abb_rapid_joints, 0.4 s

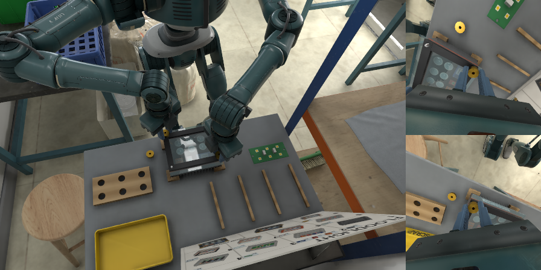R joints 100 61 -108 124 -91 79 -141, 368 -237 84, -1 0 -100, -40 92 1, 22. L joints 87 -14 -93 48 -90 86 157, 504 -122 84, 0 0 -100, 100 10 0, 23. Torso joints 372. Base. Camera 759 -321 738, -44 24 -86, 44 90 3
T_ROB_R: MoveAbsJ [99.7,60.9,-108.5,124.1,-91.3,79.1,-141.2], vmax, fine, tool0;
T_ROB_R: g_MoveTo 22.1;
T_ROB_L: MoveAbsJ [87.2,-14.3,-93.4,47.5,-90.0,86.0,157.4], vmax, fine, tool0;
T_ROB_L: g_MoveTo 23.2;
Set_torso [371.8];
Set_base [0.0,0.0,0.0];

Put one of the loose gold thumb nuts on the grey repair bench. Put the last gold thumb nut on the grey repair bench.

T_ROB_R: MoveAbsJ [101.0,63.3,-107.3,124.6,-90.0,80.7,-134.3], vmax, fine, tool0;
T_ROB_R: g_MoveTo 0.0;
T_ROB_L: MoveAbsJ [88.6,-10.7,-92.7,54.2,-89.5,87.0,149.7], vmax, fine, tool0;
T_ROB_L: g_MoveTo 0.0;
Set_base [-0.2,-0.1,0.0];
